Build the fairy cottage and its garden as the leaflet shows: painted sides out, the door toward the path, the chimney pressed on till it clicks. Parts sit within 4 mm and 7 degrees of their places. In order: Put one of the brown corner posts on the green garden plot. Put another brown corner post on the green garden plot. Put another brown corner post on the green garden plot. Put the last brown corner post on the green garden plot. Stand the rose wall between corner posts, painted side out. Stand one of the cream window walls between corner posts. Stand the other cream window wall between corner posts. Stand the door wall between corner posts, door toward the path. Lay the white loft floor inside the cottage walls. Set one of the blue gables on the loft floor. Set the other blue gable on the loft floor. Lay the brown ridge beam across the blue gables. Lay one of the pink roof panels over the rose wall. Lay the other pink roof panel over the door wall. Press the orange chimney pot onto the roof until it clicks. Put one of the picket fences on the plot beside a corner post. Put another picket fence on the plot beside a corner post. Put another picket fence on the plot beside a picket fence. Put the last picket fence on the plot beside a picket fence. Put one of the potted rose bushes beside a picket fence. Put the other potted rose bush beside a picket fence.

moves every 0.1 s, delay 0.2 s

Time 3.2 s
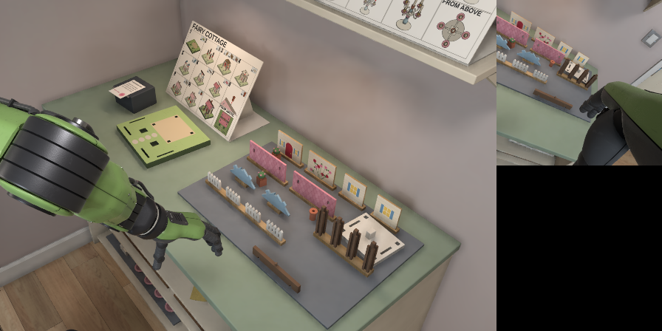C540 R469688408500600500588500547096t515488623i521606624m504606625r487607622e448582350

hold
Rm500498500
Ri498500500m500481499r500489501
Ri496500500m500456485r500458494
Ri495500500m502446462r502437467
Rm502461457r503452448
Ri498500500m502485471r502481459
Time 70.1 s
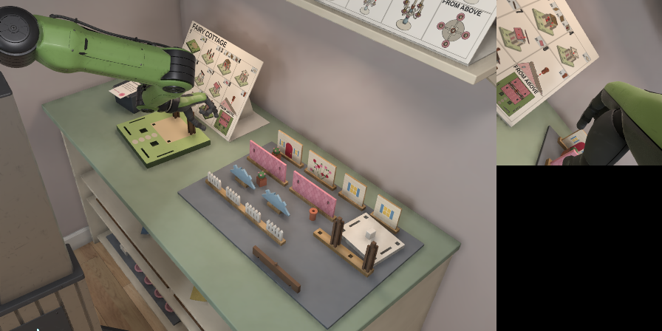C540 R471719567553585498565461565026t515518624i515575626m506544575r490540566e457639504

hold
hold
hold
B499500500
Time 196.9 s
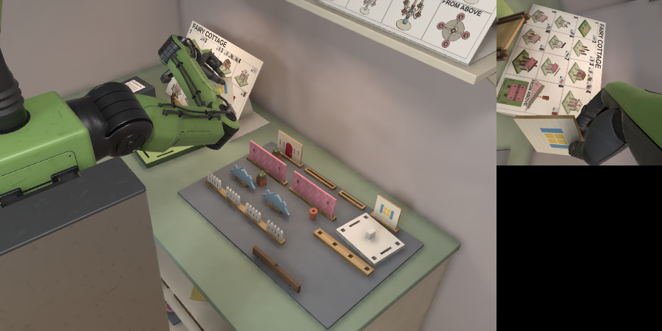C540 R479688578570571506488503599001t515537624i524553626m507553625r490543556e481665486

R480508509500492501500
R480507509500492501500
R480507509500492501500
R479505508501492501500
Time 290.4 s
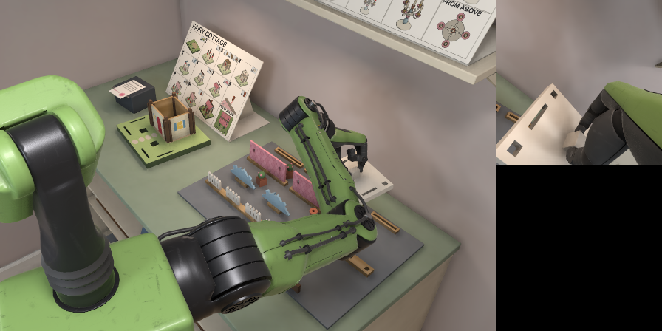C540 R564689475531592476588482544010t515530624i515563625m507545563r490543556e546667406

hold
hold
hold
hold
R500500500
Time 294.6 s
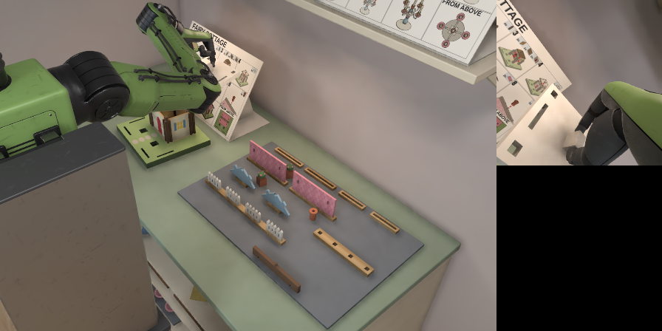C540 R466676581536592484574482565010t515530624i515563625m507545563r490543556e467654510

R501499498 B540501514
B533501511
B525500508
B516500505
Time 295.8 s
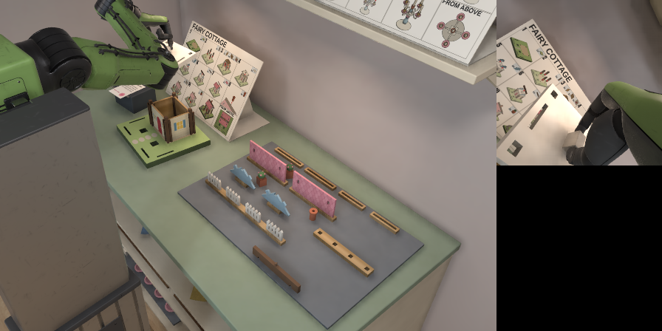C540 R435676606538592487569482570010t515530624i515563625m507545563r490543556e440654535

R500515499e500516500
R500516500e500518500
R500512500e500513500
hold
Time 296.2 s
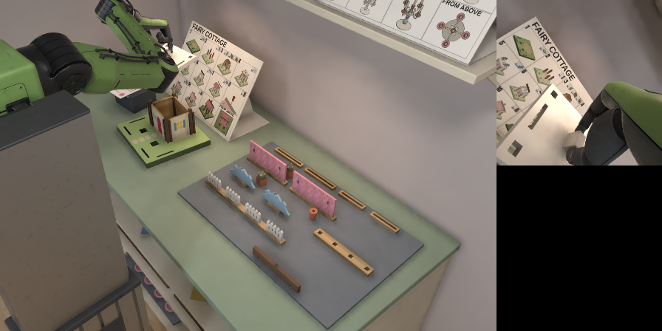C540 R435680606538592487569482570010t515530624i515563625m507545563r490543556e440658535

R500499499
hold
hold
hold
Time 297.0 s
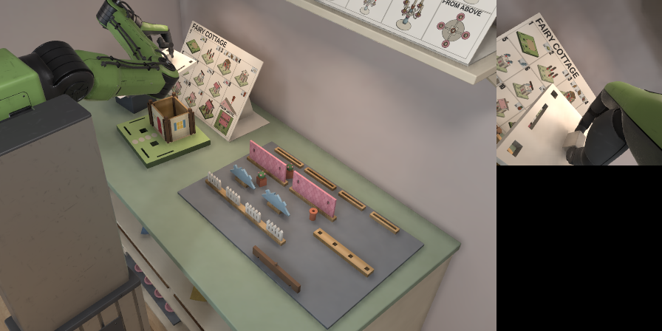C540 R435684606537592486570482569010t515530624i515563625m507545563r490543556e440661535

R499520501498506504500
R499521500498505504500
R499521500498505503500
R498520499498505503500
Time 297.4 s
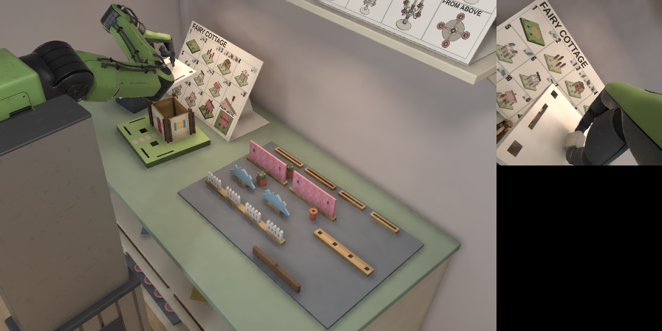C540 R435692606531593481575488565010t515530624i515563625m507545563r490543556e436664535

R498520499498505503500
R497520498498505503500
R497520498498504503500
R497520498498503502500
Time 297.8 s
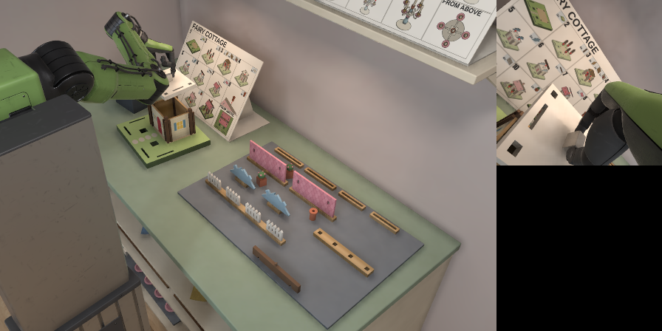C540 R434701606525594476580494559010t515530624i515563625m507545563r490543556e433666535

R499519499499502502500
R499518499
R500516499
R500512499
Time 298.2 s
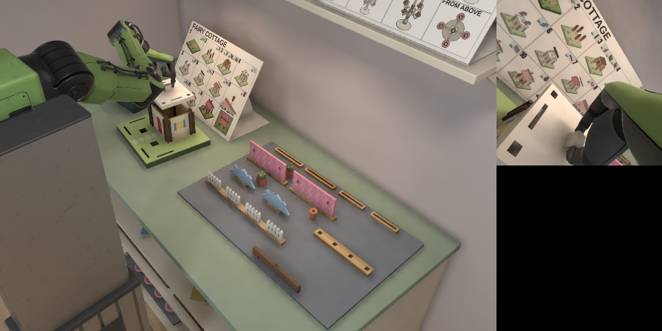C540 R433710605520594472583498555010t515530624i515563625m507545563r490543556e429668535

R500506500501500500500
hold
hold
hold
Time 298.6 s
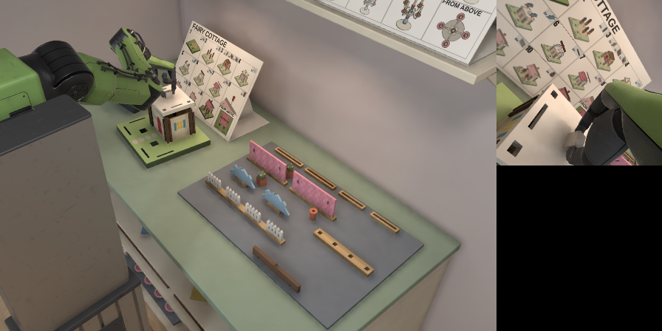C540 R433715605519594473583499555010t515530624i515563625m507545563r490543556e429670534

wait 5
R501499500499499500500
R501500500
R500502500
R500504499
R500504499
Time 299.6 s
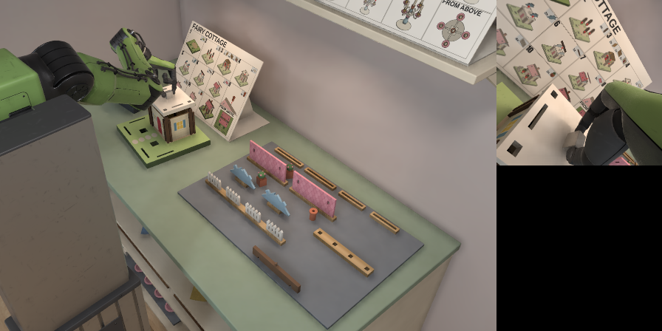C540 R434715605520594472583499556010t515530624i515563625m507545563r490543556e429670534

R500504500
R500504500
R499504500
R499504499500500500500
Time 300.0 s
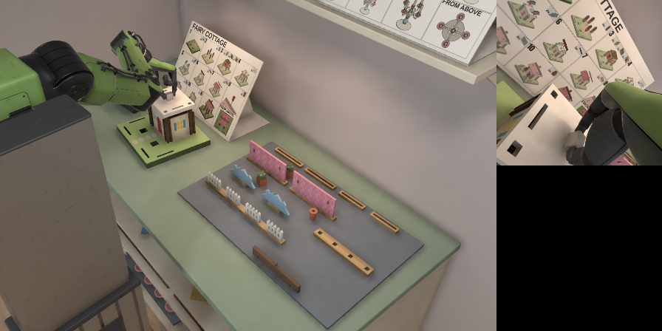C540 R434717605519594472583499556010t515530624i515563625m507545563r490543556e428670534

R499503499
R500501500
hold
R500499500500500500500
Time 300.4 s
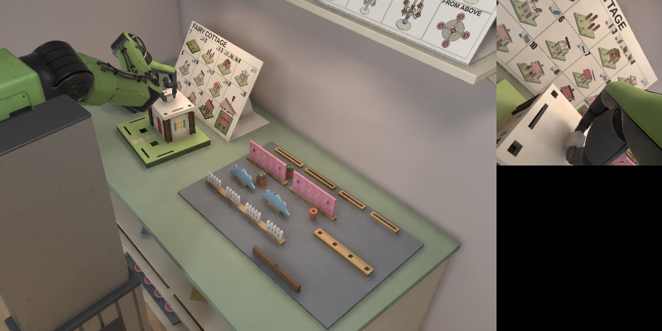C540 R434719605519594473583499556010t515530624i515563625m507545563r490543556e428671533

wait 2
R499500500
R500501501499500501500
R500503501
R500504500
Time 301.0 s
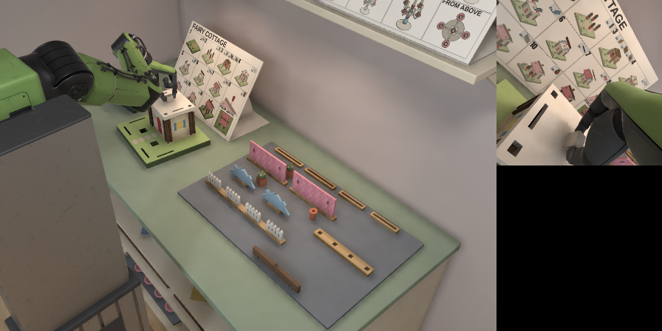C540 R434719605519594472583500556010t515530624i515563625m507545563r490543556e428671534

R499504499
R500503499
hold
hold
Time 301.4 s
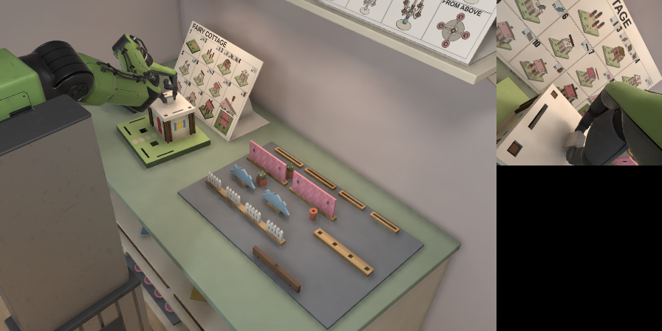C540 R434721605518594472583501556010t515530624i515563625m507545563r490543556e427671534

hold
Rt500509498i502491498
Rt501500500i500499500
Rt500499500i500501500
Rt500498500i500503500
Rt500498500
hold
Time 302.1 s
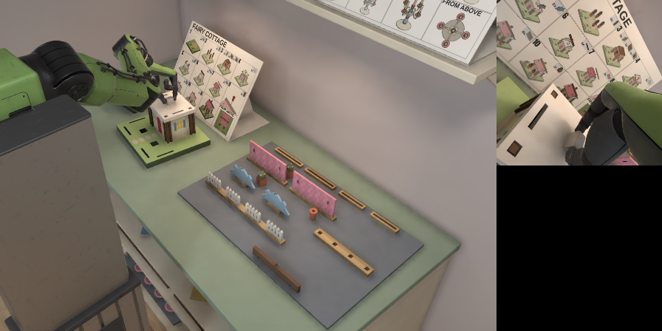C540 R434721605518594472583501556013t515527624i515565625m507545563r490543556e427671534

Rm500500501r500500501
Rt500499500i500501500m500499505r500498505
R499496500m500500506r501497506
R499490500m500499504r501498506
R501483499500500498500t500501500m500500502r500500505
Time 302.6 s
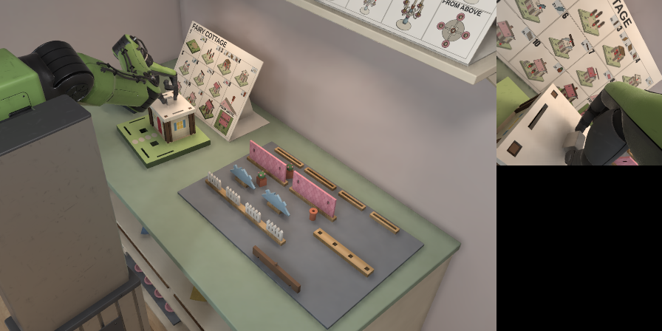C540 R434721605518594472583501556015t515526624i515567625m507545565r490542557e427671534

R504481497500499497500m500500502r500500504
R508483493499498495500
R513489488498496493500m500500502
R517492483496494490500m499500502
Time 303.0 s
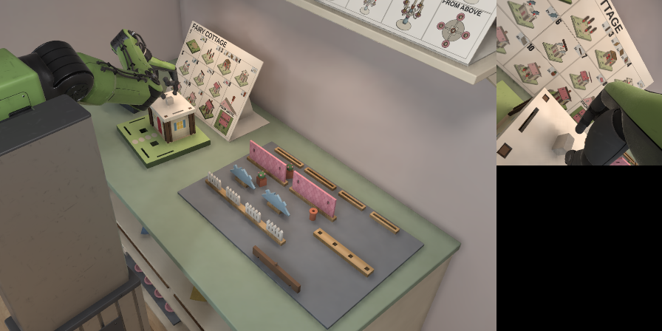C540 R434715605521594472583499556015t515526624i515568626m507544570r490540565e429670534

R519492478495491488500m499500502
R520493475494490487500m500500502
R519497471493490487500m500500502
R518504467492491487500
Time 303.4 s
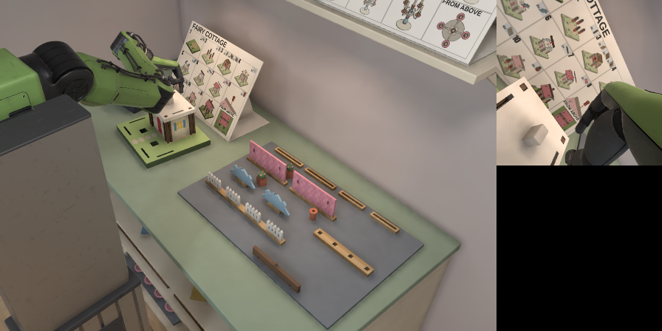C540 R441711598536589470576491564014t515527624i516568626m506544572r490540566e438670530

R519514464490493488500
R521523464490496490500
R522528465490499492500
R520527469491501494500
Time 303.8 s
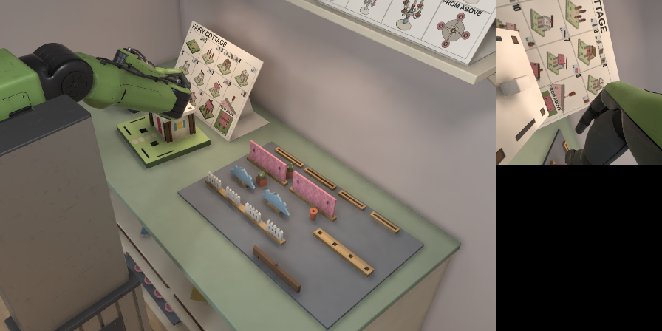C540 R450712585556576467565485575014t515527624i516568626m506544574r490540566e450670522

R517524474493502496500
R513518479495501497500
R510512484496501498500
R506507490
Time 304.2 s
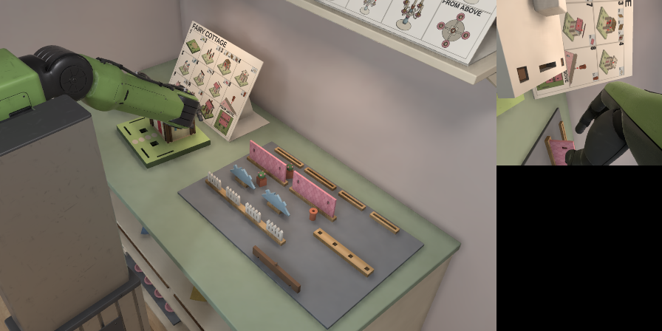C540 R459723571562566458563489577014t515527624i516568626m506544574r490540566e456673514

hold
R500501499499500500500
hold
R500500500500500500500
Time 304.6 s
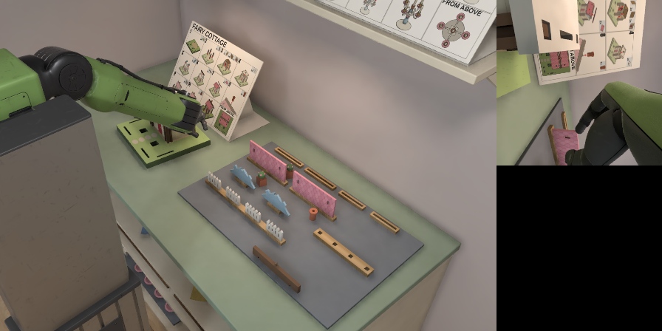C540 R462726566564563456563490577014t515527624i516568626m506544574r490540566e457673512

R499499500 B496500495
B483500481
B467501465
R505500496 B457502454
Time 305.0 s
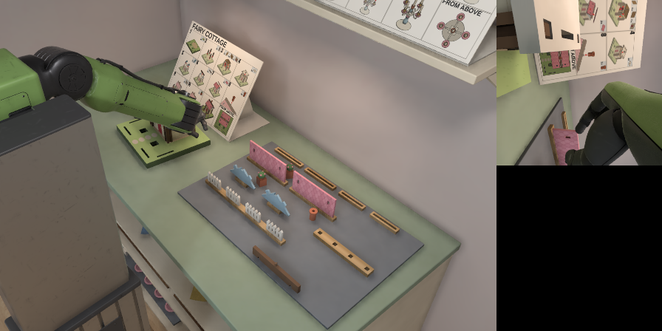C540 R463726566563563455564490576014t515527624i516568626m506544574r490540566e458673511

B457502454
B466501464
R495499503 B482500482
hold
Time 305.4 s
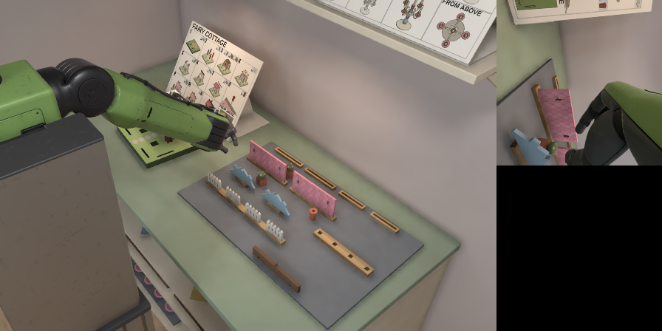C540 R491726543557563448572490568014t515527624i516568626m506544574r490540566e478673490

hold
R499500502
hold
hold
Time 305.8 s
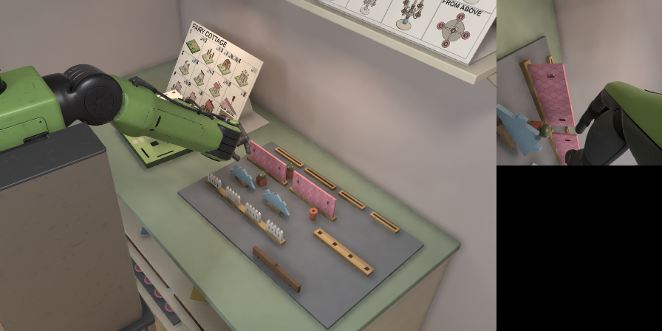C540 R496726538556563446574490566014t515527624i516568626m506544574r490540566e483673484

hold
hold
hold
hold
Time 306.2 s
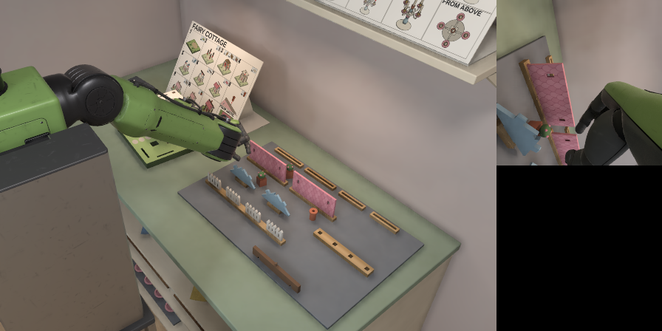C540 R496726537556563446574490566014t515527624i516568626m506544574r490540566e482673484

hold
R500506499500500501500
R500512499500500502500
R501514499501500503500
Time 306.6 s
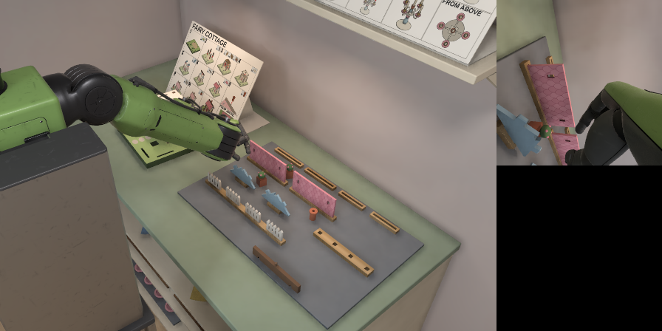C540 R496726537556563446574490566014t515527624i516568626m506544574r490540566e482673484

R501513500
R500508499500500502500
R499503500
hold
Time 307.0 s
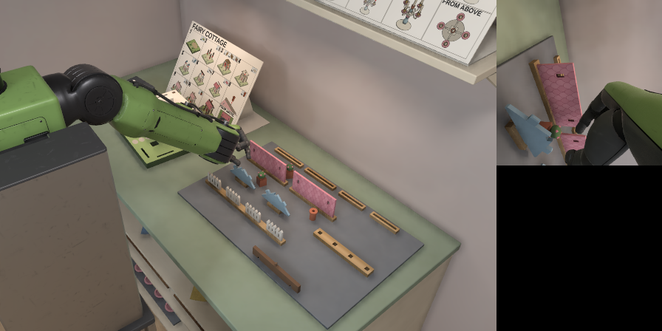C540 R497732537554565447575492566014t515527624i516568626m506544574r490540566e481675483

hold
hold
R500505500500500501500
R499511501500500503500
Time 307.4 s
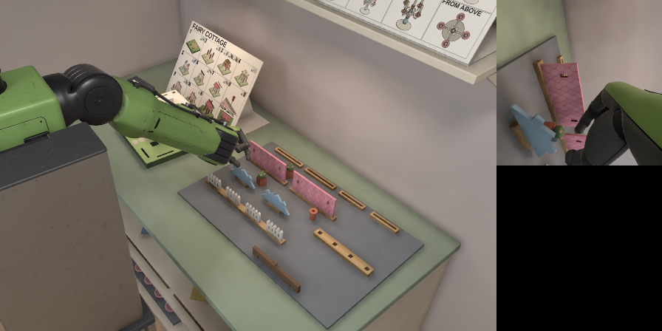C540 R496732537553565446575493566014t515527624i516568626m506544574r490540566e481676483

R499515502500500503500
R500515501501500503500
R500515500501500503500
R500515500500500503500
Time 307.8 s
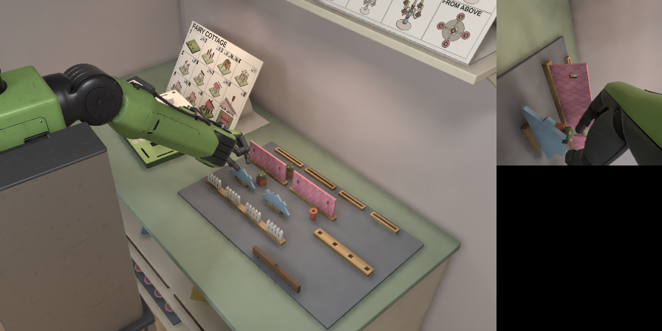C540 R496737538551567446575496566014t515527624i516568626m506544574r490540566e479677483

R500514500500500503500
R500512500
R499507500501500501500
hold
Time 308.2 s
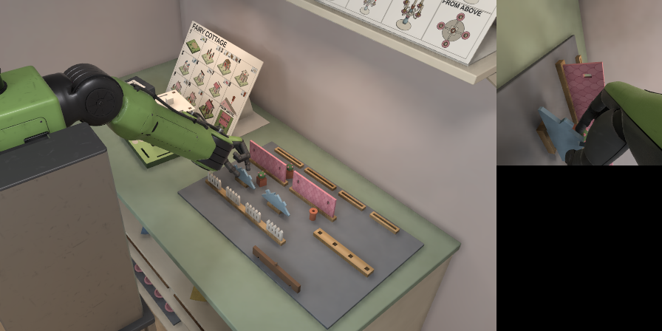C540 R496744537548569446575499566014t515527624i516568626m506544574r490540566e477680483

R499500500500500500500
R500500500
Rt500505500i500495500
hold
Rt500505500i500495500
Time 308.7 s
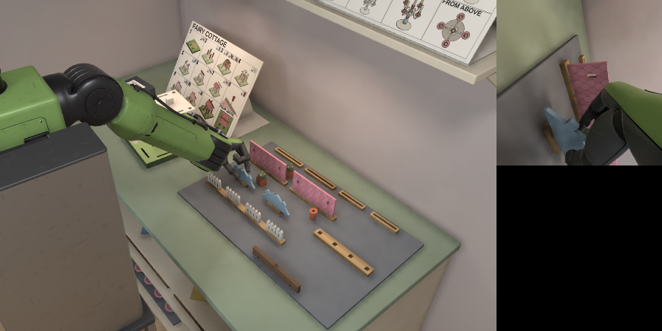C540 R496745537547570446576499565014t515527624i516568626m506544574r490540566e477680482

Rt500504500i500494500
Rt500504500i500494500
Rt500504500i501494500
Rt500505500i501494500
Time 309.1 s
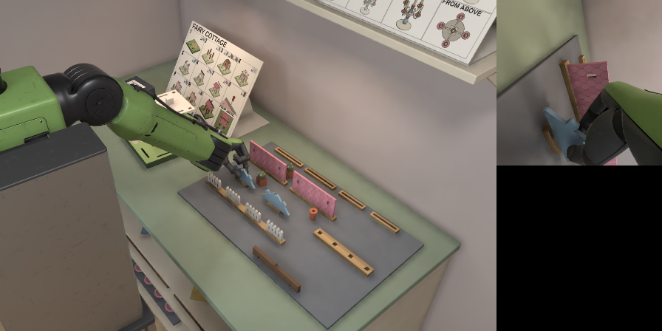C540 R496745537547570446576499566004t515533624i516560626m506544574r490540566e477680482

Rt500505500i501494500
Rt500503500
Rt501504498i501494497
Rt501509496i502489495m500500497r500501498
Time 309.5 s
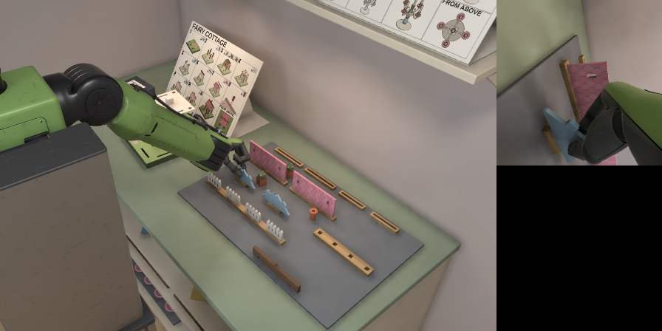C540 R496745537547570446576499566000t515537625i516555627m506544574r490540566e477680482

Rt501514495i502487494r500500497
Rm500500497r500500497
Rm500500497r500500497
Rt501512496m500500497r500500497
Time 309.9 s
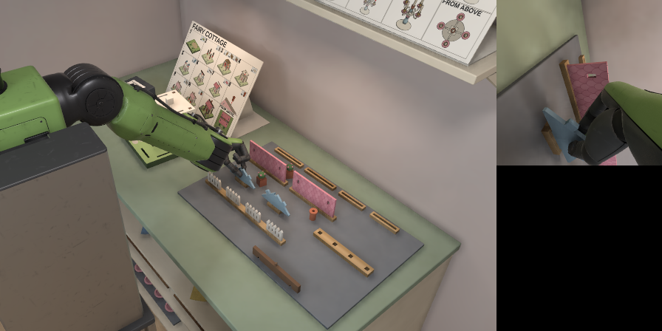C540 R496745538547570446576499566000t515538624i517554625m506544571r490540563e477680482

Rm500500497r500500497
hold
Rm500500497r500501497
hold
Rm500500497
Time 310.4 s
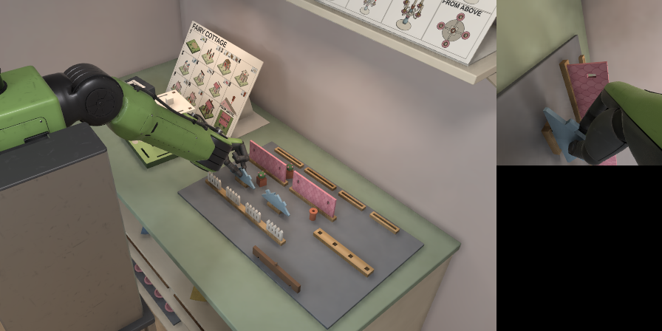C540 R496745537547570446576499566000t515538624i516554625m506544567r490541558e477680482

Rm500500497r499501499
hold
hold
R499497500
R499493501500500499500
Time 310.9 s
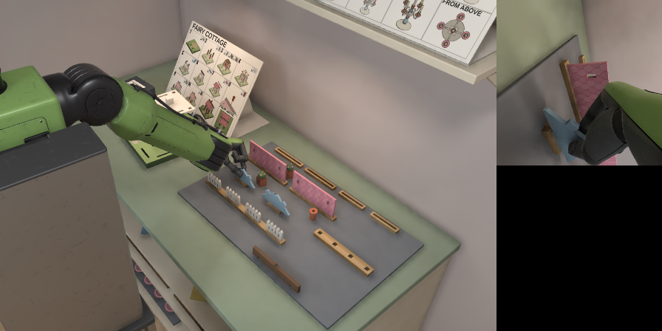C540 R496745537547570446576499566000t515538624i516554625m506544563r489542556e477680482

R499489500500500498500m500501500r500501499
R499487500500500498500
R498484500499500497500
R498482500499500497500
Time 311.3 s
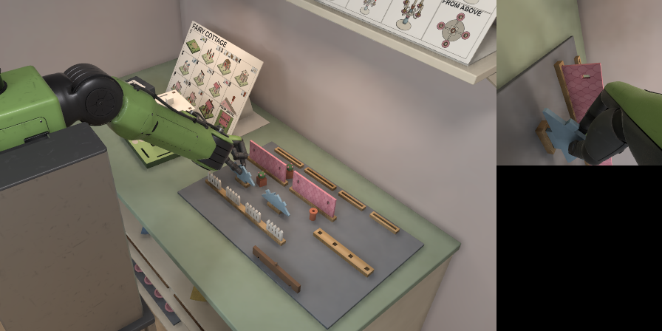C540 R496741538549569447575498566000t515538624i516554625m506545563r489543556e478679483

R499483500499500497500
R499488500499500498500
R499493500500500499500
hold
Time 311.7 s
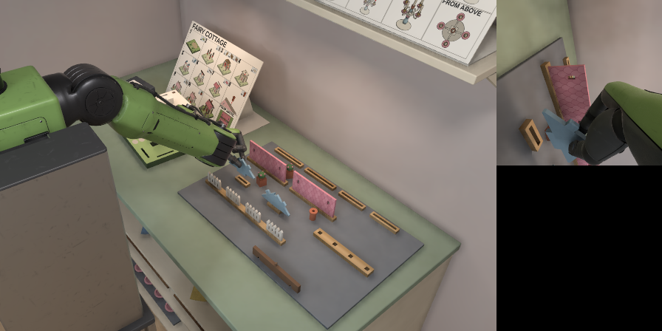C540 R495735538551567446575495566000t515538624i516554625m506545563r489543556e479677483

hold
hold
R499499503500497501500
R497497508500494501500
R495495514500491502500
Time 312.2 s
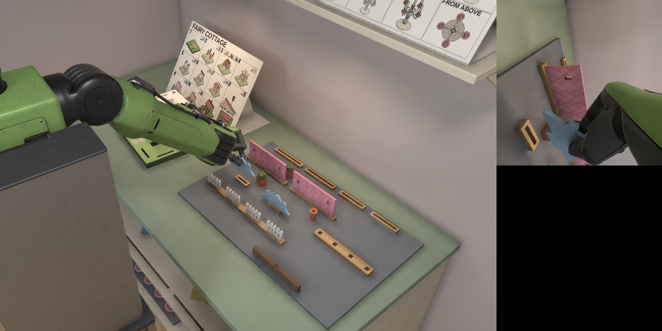C540 R495734538552566446575495566000t515538624i516554625m506545563r489543556e480677484

R492494519501487503500
R489492523501484504500
R487490525501482504500
R485489525501481503500
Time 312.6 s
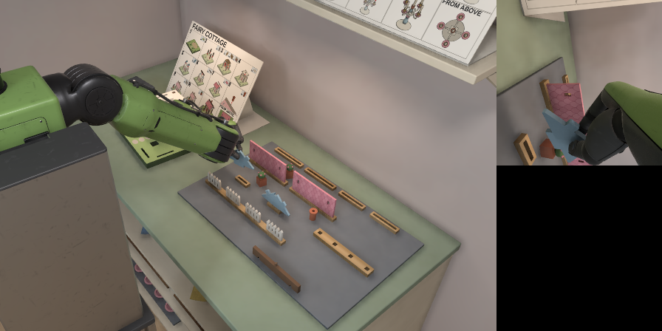C540 R493731545557569455564497577000t515538624i516554625m506545563r489543556e481675484

R484489524501481503500
R483488523501481502500
R482488522501481502500
R481488520501481501500
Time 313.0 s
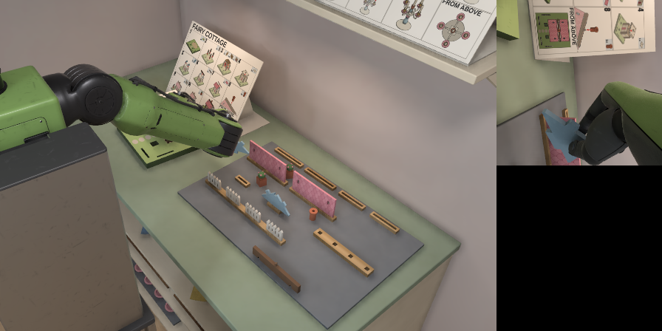C540 R487727556564572473540498592000t515538624i516554625m506545563r489543556e483672485

R479487520501481501500
R478486519501481501500
R477485518502481500500
R476485516502481500500
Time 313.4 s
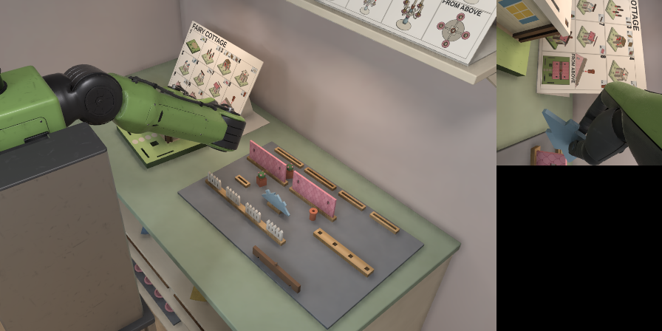C540 R479721566568573492513498599000t515538624i516554625m506545563r489543556e485668487

R475486514501481499500
R474485512501481499500
R473485511502481499500
R474485510502482499500
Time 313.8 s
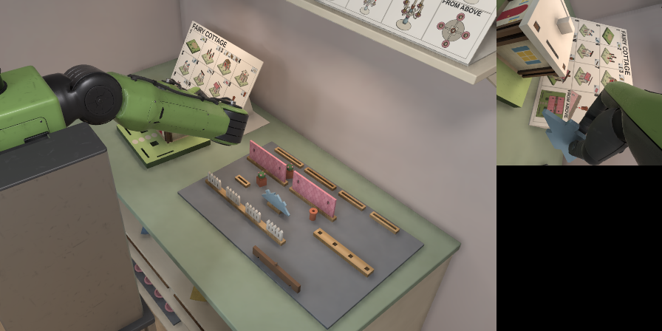C540 R468715573568572513485496599000t515538624i516554625m506545563r489543556e487665488

R474485509502483498500
R477487506502485498500
R480489504502487499500t502513496i502488496
R485492503502490499500
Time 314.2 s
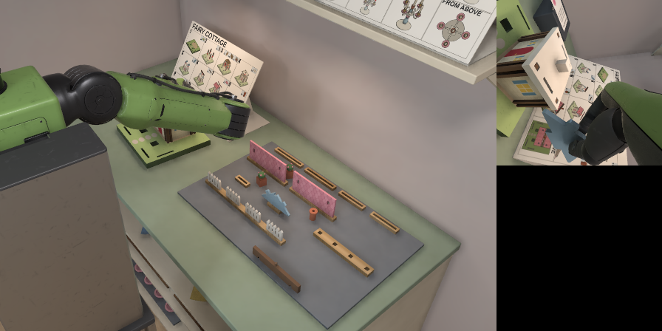C540 R457709578564570533460494592000t515538624i516554625m506545563r489543556e488662489

R490495501501493500500
R495497500
hold
R499500500500500500500
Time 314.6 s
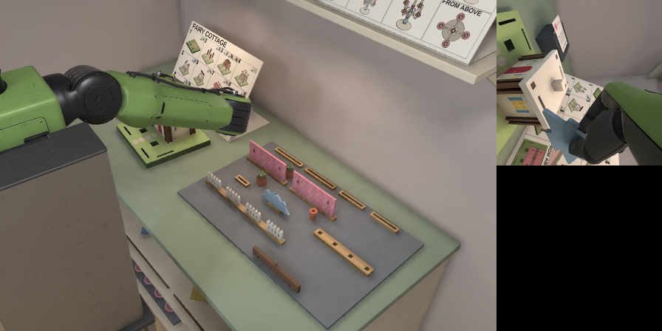C540 R451705579560568542449492585000t515539624i516554626m506545563r489543556e490659490

R500500500
B501500500
B510500501
B524500503
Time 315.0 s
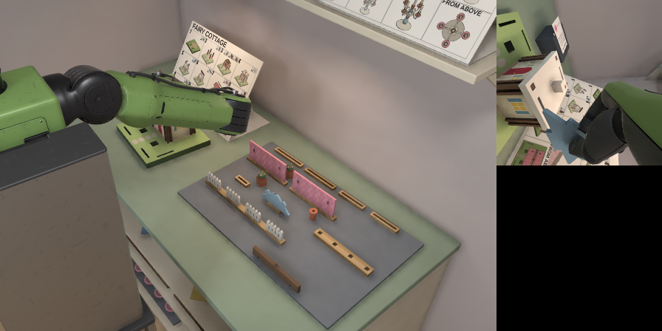C540 R451705579560568542448492585000t515539624i516554626m506545563r489543556e490659490

B534500507
B534501510
B523501508
hold
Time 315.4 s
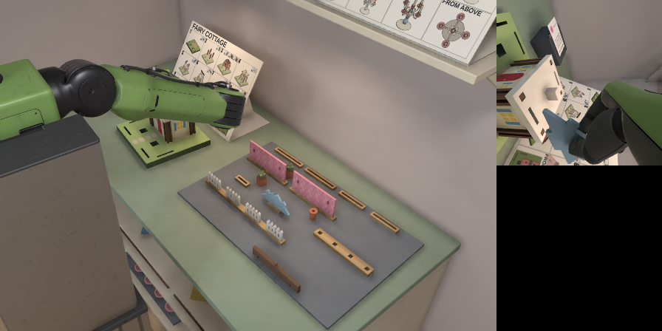C540 R446705588560568543448492585000t515539624i516554626m506545563r489543556e485659497

hold
hold
hold
R497502504
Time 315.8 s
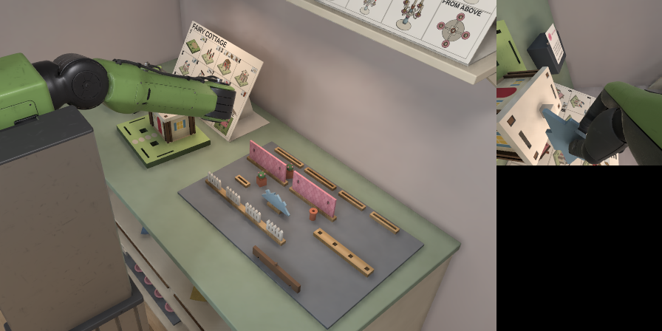C540 R441705591559568543447492585000t515539624i516554626m506545563r489543556e480659503

hold
hold
hold
hold
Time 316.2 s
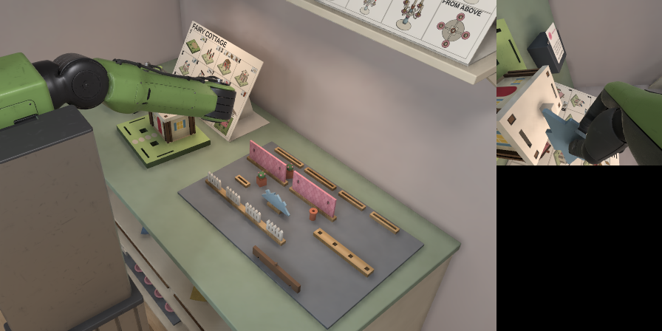C540 R441706592559568543448492585000t515539624i516554626m506545563r489543556e480659503

hold
R499500501500499501500 B500500500
R500500500501498502500
R501502499500497502500
